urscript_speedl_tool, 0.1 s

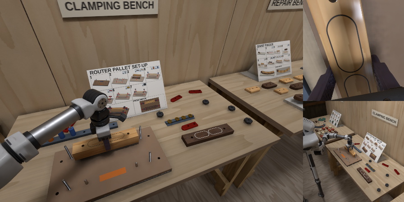R -194 515 414, 0 100 0, 36 0 -93, 56. Base. Head -18 36. Camera 583, 0 58 81, 100 0 0

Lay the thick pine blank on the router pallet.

speedl(in_tool([0.000, -0.001, 0.052, 0.00, 0.00, 0.00]), a=5)
rq_move(149)
set_base([0.000, 0.000, 0.00])
set_head([0.00, 0.00])
